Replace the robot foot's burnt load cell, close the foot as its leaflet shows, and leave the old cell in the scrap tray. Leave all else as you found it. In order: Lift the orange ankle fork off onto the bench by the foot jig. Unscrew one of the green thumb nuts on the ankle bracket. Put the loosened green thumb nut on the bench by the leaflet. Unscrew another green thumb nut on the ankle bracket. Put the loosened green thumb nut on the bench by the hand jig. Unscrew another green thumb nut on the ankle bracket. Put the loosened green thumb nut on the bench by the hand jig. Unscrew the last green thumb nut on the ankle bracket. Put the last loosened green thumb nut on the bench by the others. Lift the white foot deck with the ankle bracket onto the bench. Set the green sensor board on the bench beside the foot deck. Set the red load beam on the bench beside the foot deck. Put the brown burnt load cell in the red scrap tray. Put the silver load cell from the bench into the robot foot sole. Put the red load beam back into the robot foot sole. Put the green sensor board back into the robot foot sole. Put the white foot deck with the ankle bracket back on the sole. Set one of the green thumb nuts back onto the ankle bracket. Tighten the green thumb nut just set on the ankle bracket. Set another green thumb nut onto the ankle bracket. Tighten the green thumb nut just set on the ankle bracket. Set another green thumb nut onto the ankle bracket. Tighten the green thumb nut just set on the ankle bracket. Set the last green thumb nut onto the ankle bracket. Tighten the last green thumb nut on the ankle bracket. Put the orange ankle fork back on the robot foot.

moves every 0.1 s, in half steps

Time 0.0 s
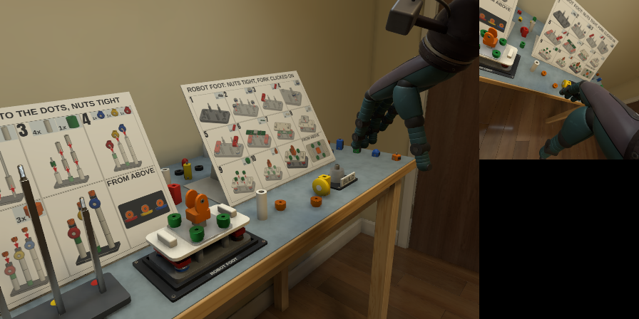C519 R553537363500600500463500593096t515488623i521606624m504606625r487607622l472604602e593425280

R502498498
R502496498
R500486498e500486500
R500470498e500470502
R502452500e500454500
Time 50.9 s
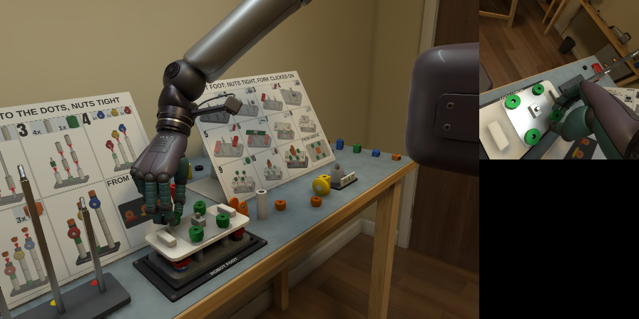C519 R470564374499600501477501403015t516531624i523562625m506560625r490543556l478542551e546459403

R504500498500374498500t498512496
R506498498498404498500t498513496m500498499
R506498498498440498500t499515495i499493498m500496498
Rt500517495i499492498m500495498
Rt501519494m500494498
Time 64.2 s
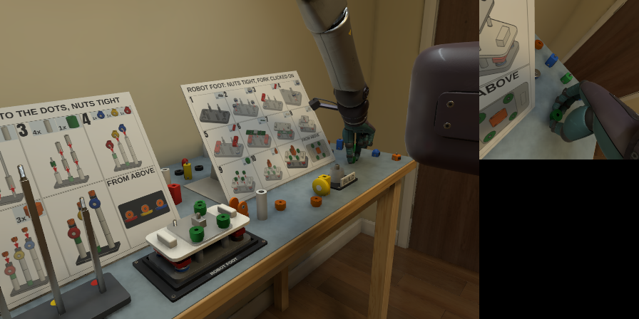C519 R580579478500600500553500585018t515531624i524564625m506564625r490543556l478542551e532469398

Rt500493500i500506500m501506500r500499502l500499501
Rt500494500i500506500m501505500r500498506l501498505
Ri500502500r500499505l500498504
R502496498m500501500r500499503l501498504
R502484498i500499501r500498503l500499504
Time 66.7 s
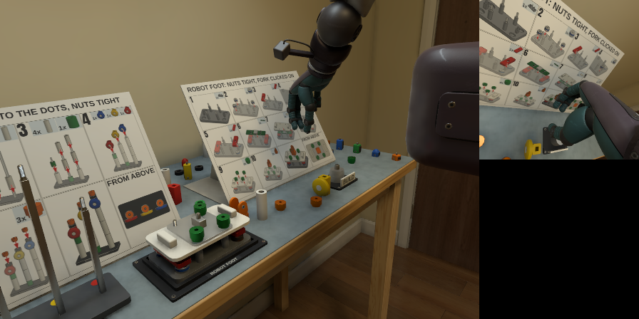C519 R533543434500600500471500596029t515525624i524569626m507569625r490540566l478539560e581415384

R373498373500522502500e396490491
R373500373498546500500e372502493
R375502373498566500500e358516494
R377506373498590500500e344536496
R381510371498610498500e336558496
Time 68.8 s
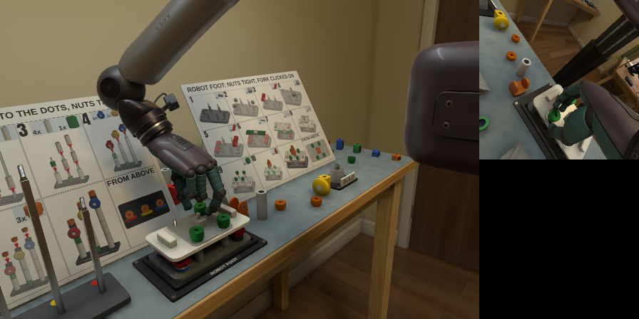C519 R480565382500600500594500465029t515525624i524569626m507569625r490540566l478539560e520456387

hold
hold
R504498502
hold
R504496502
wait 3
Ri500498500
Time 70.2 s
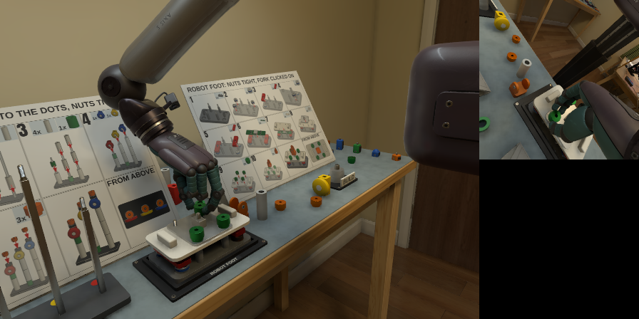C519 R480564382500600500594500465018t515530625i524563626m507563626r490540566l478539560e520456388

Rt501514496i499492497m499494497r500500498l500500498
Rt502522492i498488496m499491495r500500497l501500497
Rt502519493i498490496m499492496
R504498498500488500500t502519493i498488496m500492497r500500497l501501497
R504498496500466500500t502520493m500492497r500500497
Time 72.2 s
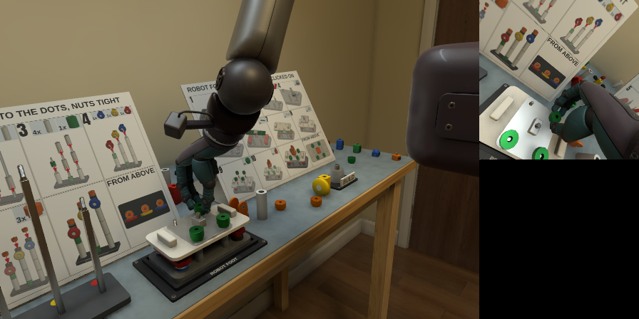C519 R480564383500600500422500563014t514531624i524560625m506560624r490543556l478542551e531432384

R502500498500352500500i499495498m501498499
R502500498500352500500t502514496
R502500500500352502500t503514496i499496499
R502500502500352502500t504515495i499496499e647630590
R504498504500352502500t505519494i499495499m500497499
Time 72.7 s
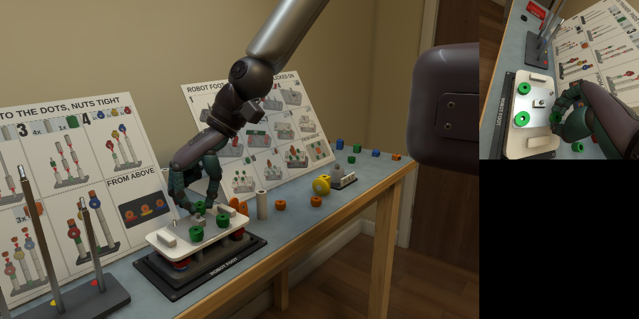C519 R480564383501600500406501466014t513530624i523559625m506560624r490543556l478542551e559444401

R502498504500352502500t505519494
R500498502498354502500t504520494i499493498m500496499
R500500500498354502500t503520493
R500500496498354500500t502519494i498491497
R500500494498352500500t501517495i498491497
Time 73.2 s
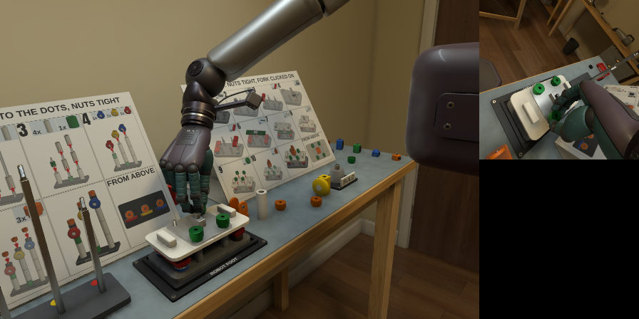C519 R480564383500600501480501402014t516532624i524561626m506560625r490543556l478542551e559465407

R500500494498352498500t500515495i498492497m500497499
R502500496498362498500t500514495e386532465
R504500498498376498500t500513496i499493498m500498499
R504500498498408498500
R504500498500444498500t500516495i498492497m500497499
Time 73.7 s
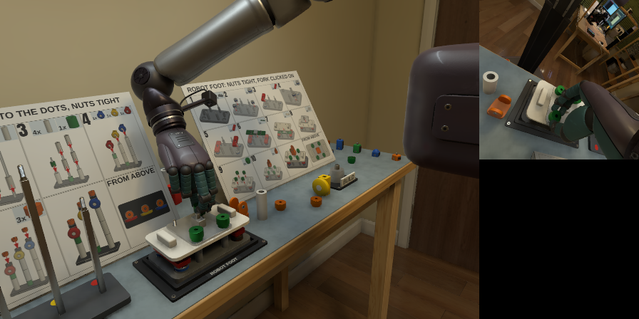C519 R480564383500600500560500420014t516531624i524561625m506560624r490543556l478542551e539470401

Rt501518495i498491497m500496499
hold
Rt501518494m500496498
Rt501517494
R504500498t500511497i499494498m500497499
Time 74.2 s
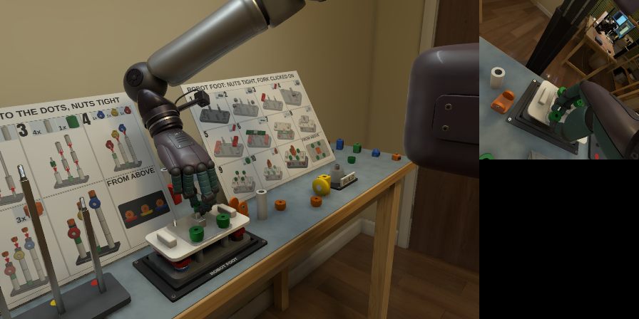C519 R480564383500600500566500425014t515532624i524561625m506561624r490543556l478542551e536470400

R504498498500504500500t500503499i500498499m500499500
R504496498500514500500t500499500i500501500m500501500
R502492498500538500500t500497500i500504500m500504500
R502488500500564500500t500495500i500507500m500506500r500500501
R502488500500600502500t500495500i499507500m500507501r500497503l500500503
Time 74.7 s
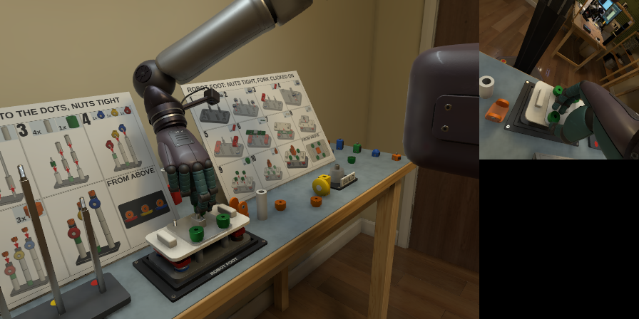C519 R480563382500600501547500412024t515527624i524566625m506565625r490542556l478542551e539469401

R504492500500626502500r500498506l501498505e610488537
R502496500500646502500t500499500i500502500l501497504
R502498500498652502500r500500503l501498504
R502496500498656502500r500500502l500500503
R502496500498656502500r500500502
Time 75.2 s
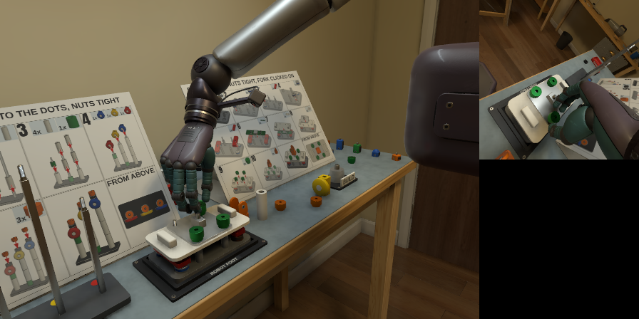C519 R480563383501600501450501413029t515525624i524569625m506569626r490540563l479540557e562463407

R502496498498656502500r500500502l500500502
R502498496500656502500r500500502
R502498496500656502500r500500502
R502496500502656504500r500500502e351360402
R502494506504654504500
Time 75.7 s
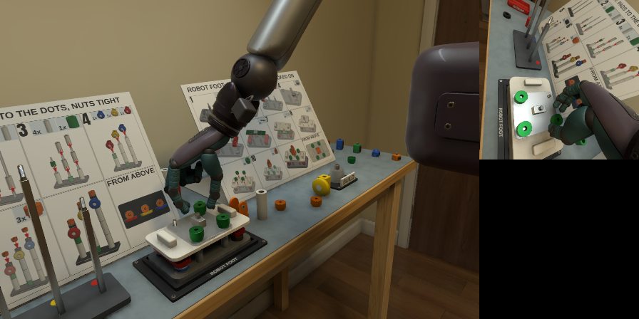C519 R480563381501600497400501503029t515525624i524569625m506569626r490540566l478539559e555438398

R506494510506652502500e331424380
R508496512506650498500l500500501e343452380
R508496508506646498500e363476388
R508496504506644496500e383492401
R508498500504642496500e405508419
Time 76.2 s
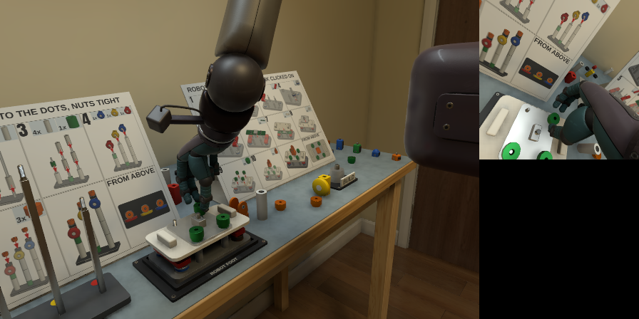C519 R480562383499600499451500587029t515525624i524569625m506569626r490540566l478539560e526429378

R506498498502644496500e425522443
R504500494500648498500
R504500492500652498500
R504500490498654498500
R502500490498654498500
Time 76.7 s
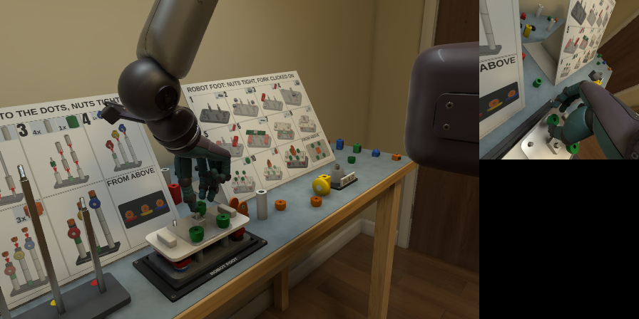C519 R481562384499600501551500586029t515525624i524569625m506569626r490540566l478539560e514435371

R500500490496654498500
R500502492496656500500
R500504494496656500500
R500506496498646500500
R498510496498630500500
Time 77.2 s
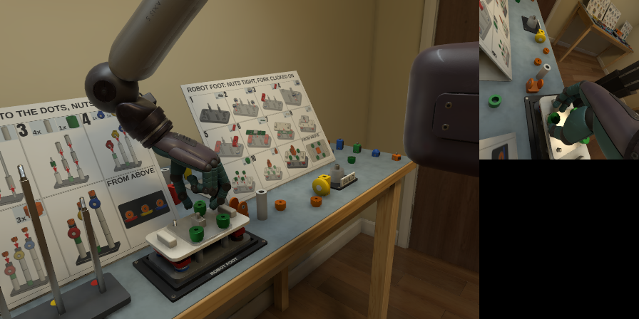C519 R481563383500600501600500497029t515525624i524569625m506569626r490540566l478539560e514448379

R498508498498596500500e526546544
R498506498498558500500
hold
hold
hold
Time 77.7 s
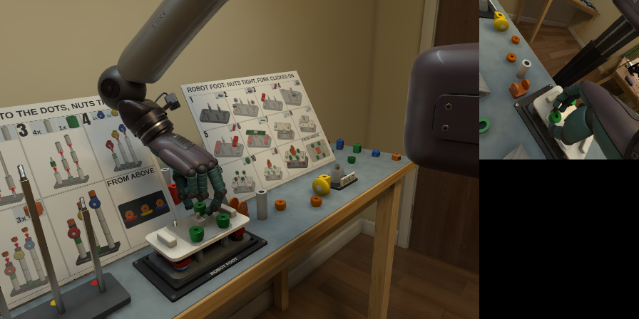C519 R480564383501600500593499464029t515525624i524569625m506569626r490540566l478539560e517453384

R502498500
Rt500505500i500495500m500494500
hold
Rt500505500m500494500
Rt500504500i500495500m500496500
Rt501504499i499498500m500498499l501500499
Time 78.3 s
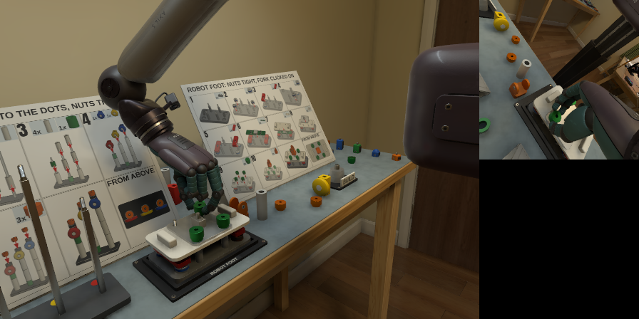C519 R480564383501600500593500464019t515529625i524563625m506562626r490540566l478539560e517453384

Rt502515495i499494498m500494497r500500498l501500498
Rt502521492i498492496m499491495r500500497l501500497
Rt502519493i499492497
R504498500500496500500t502521492i498490497m499491496r500500497l501500497
R504498498500476500500t503526490i498488496m500489495r500500497
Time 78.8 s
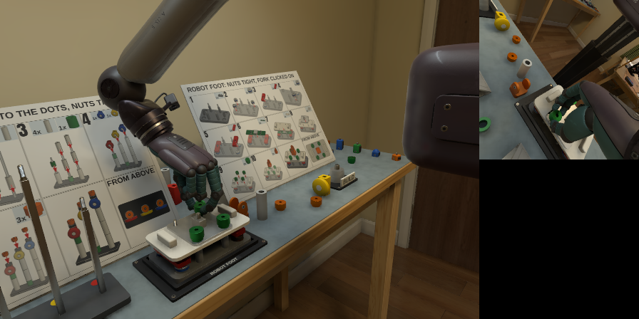C519 R480564383500600500594500465014t515532623i523562625m505560624r490540562l479540556e517453384

R504498496500450500500t504529487i498486495m500487494l500500498
R504498496500414502500t504530487r500500497l500500498
R506498496500386500500i498484494m499486494l500500498
R506498498500366500500t502529488i497485495m499487495r500501497l500501498
R506498498500356500500t501527489i497486495m500489495l500501498
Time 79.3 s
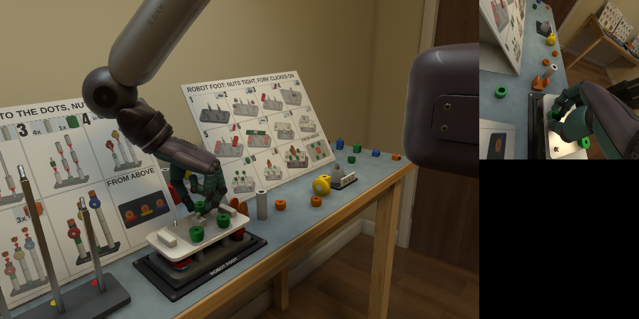C519 R480564382500600500595500531012t518532624i524561625m505558624r490540558l479540553e514448379

R506498500500352500500t499524490i497489496m501492496r500501498l500501498
R506498500500352498500t498520493i498491497m501493497r500501498
R504498502500352498500t497517494i499492498m501495498l500501499
R504498502500352500500t496515495i499493498r499501499
R504498502500352500500t496514495m500496498r499502499
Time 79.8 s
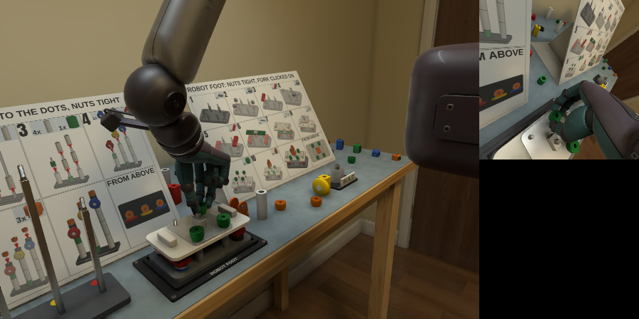C519 R481564383500600500523500597014t515531624i524561625m506559625r490542556l478542551e515437373

R504498502500352500500t498513496i499494498
R504498500500354500500i499496498m500496498
R506498500500356500500t501517495i499495498m500495498
R506498498500358500500t501520494i498494498m500494498e587490569
R504498498500358500500t501523492i498492498m500493497
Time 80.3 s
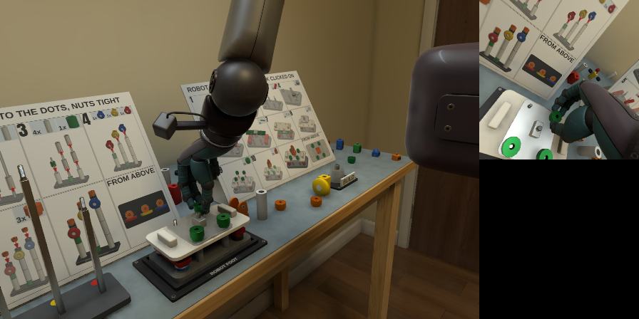C519 R480564383500600500431500572014t514531624i524560625m506559625r490543556l478542551e525430378

R504498498500358500500t501523492m500492497
R502500498500354502500t501521493m500492497
R504500498500352502500t501520493i499493497m500493497
R504500502500352502500t502518494i499495498m500494497e695632620
R504498506502352502500t504516496i499497499m501495498
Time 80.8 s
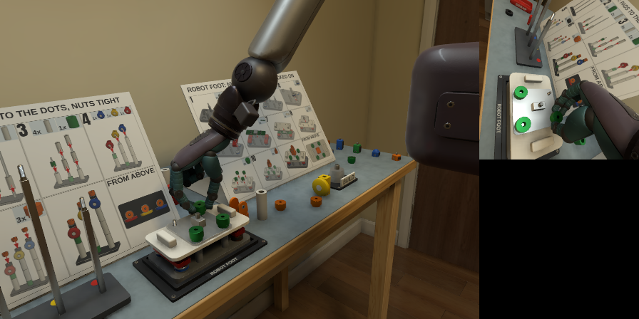C519 R480564382501600499402501479014t512531624i523559624m505560624r490543556l478542551e555440399

R502498506502354502500t504515496
R502498504500354504500t503517495i499495499
R502498502498354502500m500495498
R500500500498352502500t500516495
R500500498498352500500t500514496i499494498m500496498e396568489
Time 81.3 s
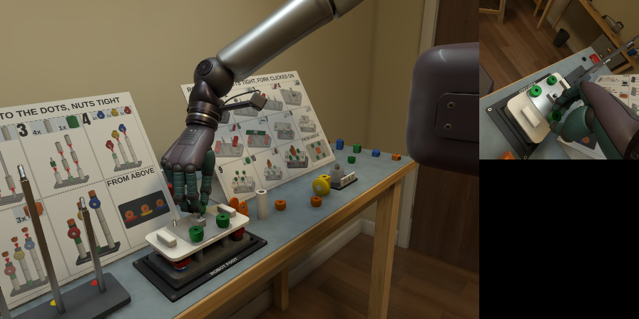C519 R480564383500600501466501406014t515531624i524561625m506560625r490543556l478542551e564467408

R500500498498352500500t499513496i499494498
R502500496498354498500t499512496
R504498498498364498500t499513496
R504498498500382498500t500515495m500495498e402510465
R504498498500418498500t500517495i499493498m499494498
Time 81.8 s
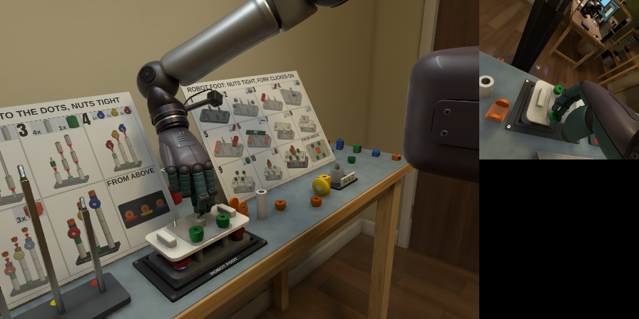C519 R480564383499600500555501417014t515531624i524561625m506560625r490543556l478542551e542472403

R504500498500454498500t501518494i499492497
hold
Rt500517495
hold
hold
R504498500500504500500t500509497i499496499m500497499
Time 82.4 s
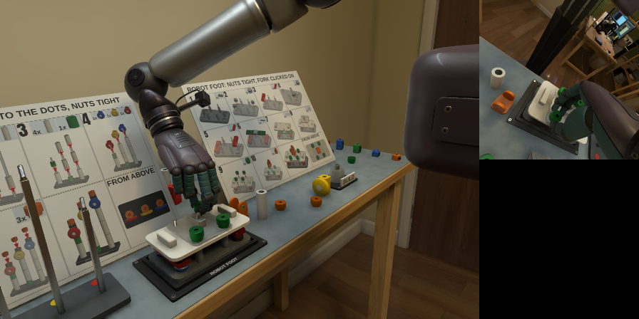C519 R480564383500600500566500425014t515532624i524561625m505560625r490543556l478542551e538473401

R504496500500512500500t500501500i500499500m500499500
R504492500500534500500t500498500i500502500m500502500
R502488500500560500500t500496500i500504500m500504500
R502488500500596502500t500495500i500506500m500508500r500499502l500499501e582498531
R502490500500624502500t501495500i500506500m501507500r500498504l501498503
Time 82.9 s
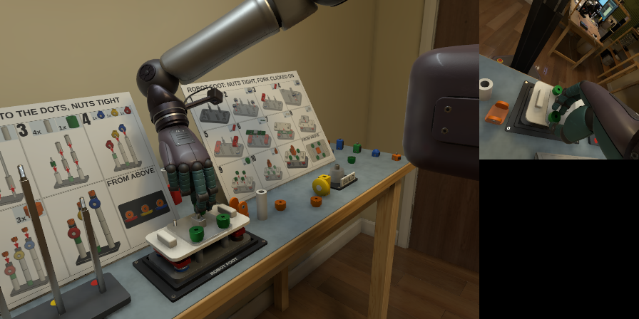C519 R480563383500600501542501409022t514527624i524565625m505564625r490543556l478542551e544472403

R504494500498644502500t501497500r500499503l501498505
R502496500498652502500t500499500i499502500r500499506l500499503
R502496500498656502500
R502496500498658502500r500500504l500500502
R502496498498656502500r500500502
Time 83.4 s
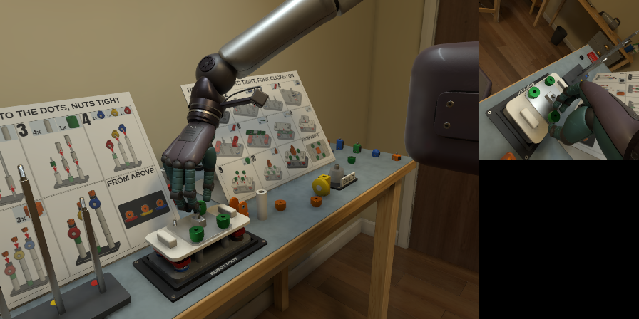C519 R480563383501600501444501417029t515525624i524569625m506569625r490541563l478540556e567464408

R502498496498652502500r500500502
R502498494498650502500l501500502
R502496496500650504500e339336396
R502494504502648504500r500499501
R504492512506644502500l500500501
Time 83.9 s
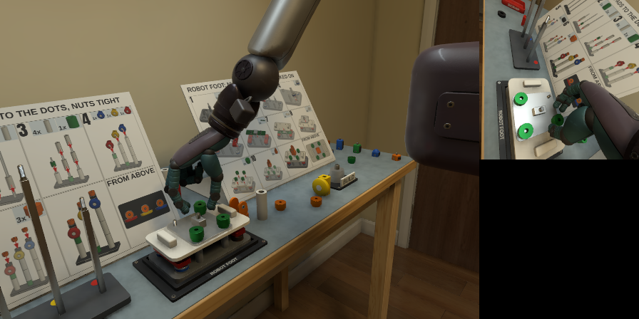C519 R480563381501600497400501507029t515525624i524569625m506569625r490541565l479539558e549435395

R506492516506638500500l500500501
R506492512506632498500
R506494508506628498500e379480383
R506496504504626498500e399494397
R504496502504626498500e431512437
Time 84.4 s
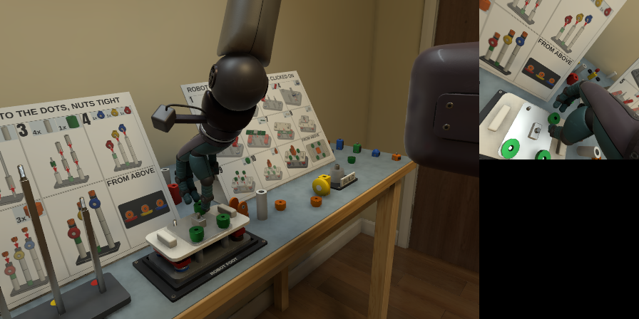C519 R480562383499600499446500584029t515525624i524569625m506569625r490540566l479539559e522426372

R504498498502630498500e450526467
R506500496500640496500
R508500492498648496500
R506500490496654498500
R504500490496656498500t501501500
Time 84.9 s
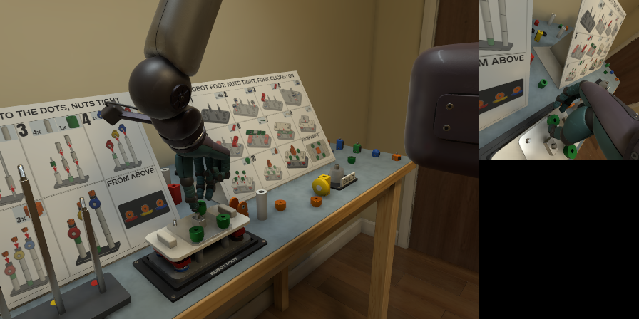C519 R480562384498600501539500592030t514524624i524569625m506569625r490540566l479539559e513433368

R502500492496656498500
R502500492496656498500
R502502494496656498500
R502506496496648500500
R500510498498632500500e525560558
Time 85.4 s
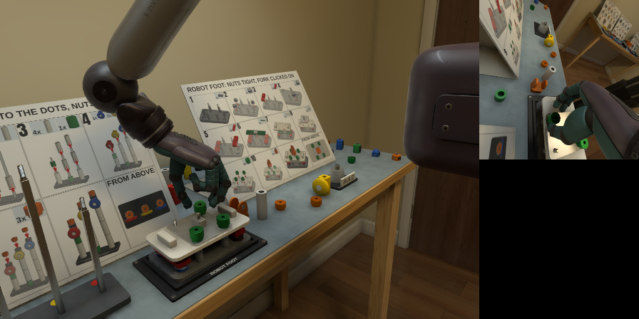C519 R481563383499600501600501509029t515525624i524569625m506569625r490540566l479539559e513446376

R500508498498602500500e531552556
R500504498498562500500e526534540
hold
hold
R502500500
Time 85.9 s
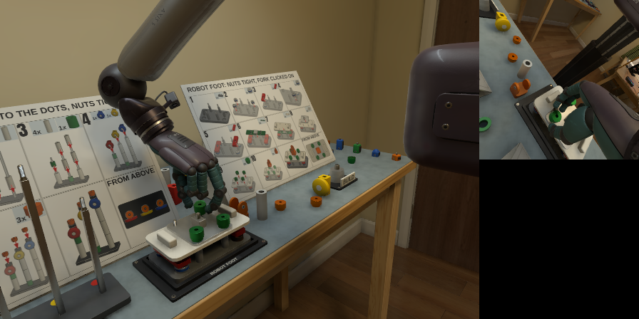C519 R480564383500600500594500465029t515525624i524569625m506569625r490540566l479539559e517452384

hold
Rt500505500i500497500m500495500
hold
Rt500505500i500497500
Rt500504500i500497500m500495500
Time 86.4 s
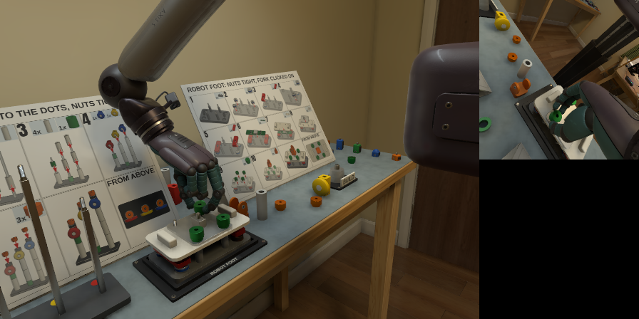C519 R480564383500600500593500464020t515530625i524566625m506564625r490540566l479539559e517452384

Ri500497500
Rt500499500i500496500m500497500
Rt500502499i500501500m500499499
Rt501515496i499496499m500494497r500501499l500500499
Rt502527491i499491497m499489495r500500497l500500497
Rt504533486i498486495m499484493l501500497
R504498498500496500500t503528488i498488496m499485493r500500497
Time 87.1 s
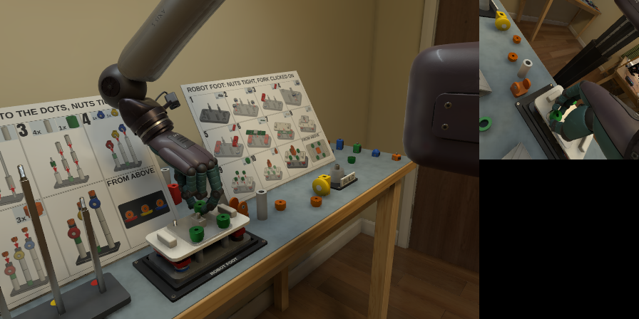C519 R480564383500600500593500464014t516533624i524562625m506562625r490540564l478539557e517452384

R504498496500480500500t502526489r500500497l501501498
R504498496500454500500t500521492i499491497m500488495l501501498
R504498494500418500500r500500497l500500498
R504498496500386500500i499492498r500500497l500500498
R506498496500366500500t499519493i499493498m499490496l500500498
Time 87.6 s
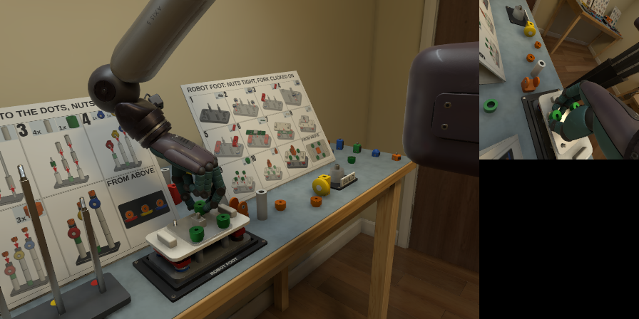C519 R480564383499600500600501501014t517532624i524561625m507561625r490540560l479540554e514449380

R506498498502356500500t498518494i499494498m499491497r500501497l500501498
R506498498502354498500t498516494i499495498m499492497l500501498
R506498500502352498500t498516495i499496499
R506498502502352498500t498515495m500493497r500501499l500501499
R506498502502352500500t499518494i499495499m500492497
